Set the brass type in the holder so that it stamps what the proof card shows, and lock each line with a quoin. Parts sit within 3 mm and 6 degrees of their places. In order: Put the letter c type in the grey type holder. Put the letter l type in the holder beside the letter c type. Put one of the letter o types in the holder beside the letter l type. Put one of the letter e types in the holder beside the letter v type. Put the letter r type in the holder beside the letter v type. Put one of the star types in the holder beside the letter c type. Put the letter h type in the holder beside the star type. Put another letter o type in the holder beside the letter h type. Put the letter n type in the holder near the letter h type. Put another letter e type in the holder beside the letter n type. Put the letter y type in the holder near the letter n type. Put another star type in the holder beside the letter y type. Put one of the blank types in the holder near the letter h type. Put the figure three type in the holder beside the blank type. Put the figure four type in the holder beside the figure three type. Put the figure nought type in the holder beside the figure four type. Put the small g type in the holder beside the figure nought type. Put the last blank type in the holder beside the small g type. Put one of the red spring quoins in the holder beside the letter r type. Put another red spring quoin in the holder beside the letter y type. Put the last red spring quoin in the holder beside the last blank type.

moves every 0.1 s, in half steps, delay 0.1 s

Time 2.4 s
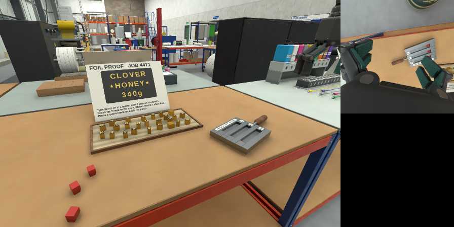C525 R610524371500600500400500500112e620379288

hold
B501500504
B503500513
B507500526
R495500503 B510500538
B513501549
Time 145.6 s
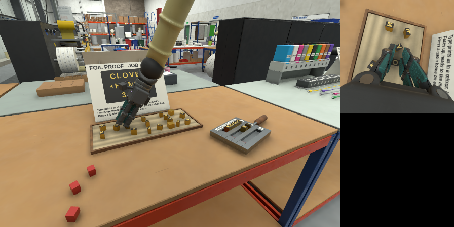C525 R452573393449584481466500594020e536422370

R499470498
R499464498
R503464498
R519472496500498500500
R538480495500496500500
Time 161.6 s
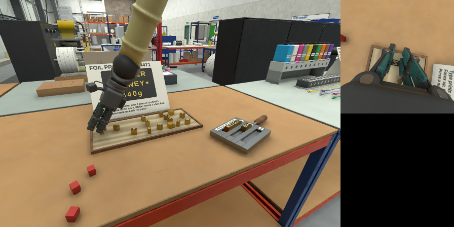C525 R433569376449584482466500594020e524420361

R520472500500498500500
R540482498
R553486501498496501500
R560488504500494500500
R563488501500494500500
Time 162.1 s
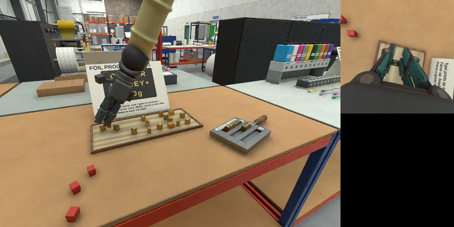C525 R443563376449584480464499593020e531414361

R567488501500494500500
R577488501499494498500
R583488502499494498500
R586488502500494500500
R590490501500494500500
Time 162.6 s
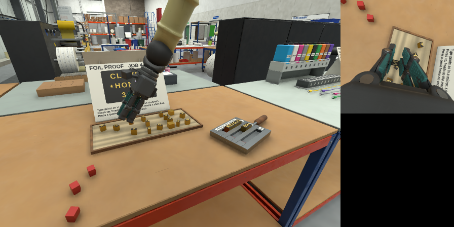C525 R463560377450584478459499591020e547408364

R594490503499492498500e556478499
R595492505499492498500
R592494505499492498500
R594496503500492497500
R597498504500492497500
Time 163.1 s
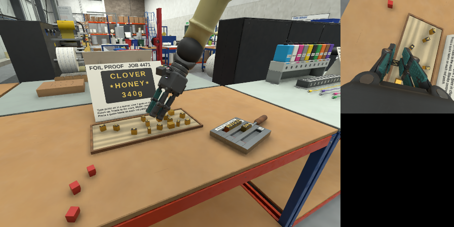C525 R491557378452584474452499588020e569403366

R597498504500492500500
R598498506500492500500
R598500506499492498500
R597502504500492497500
R596502502500492497500
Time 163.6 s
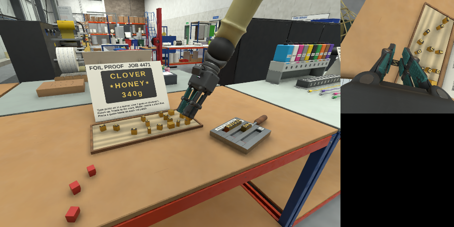C525 R516557379453583471447499585020e584401366

R593504499499494498500
R590506501499494498500
R586506502500492497500
R581506506500492497500
R575508505499494498500
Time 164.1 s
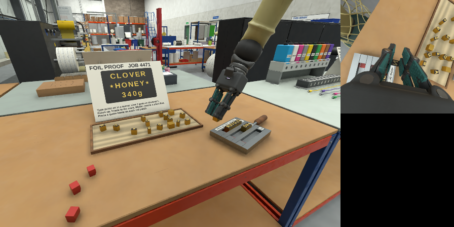C525 R542559380456584468441499581020e600400364

R572508504500494500500
R568508502502494499500
R561510503500496497500
R554510503500496497500
R544512503
